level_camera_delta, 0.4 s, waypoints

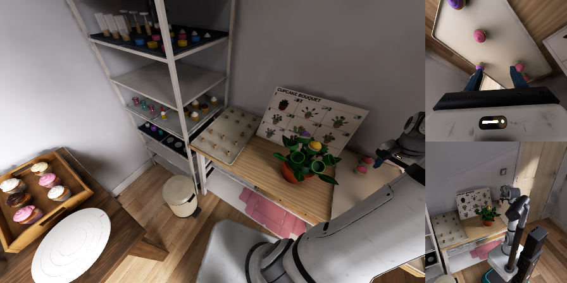R 660 470 276, 29 95 -8, -26 16 95, 62. Base. Camera 641, 0 74 68, 100 0 0

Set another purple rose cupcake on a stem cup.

R617593423521508495500
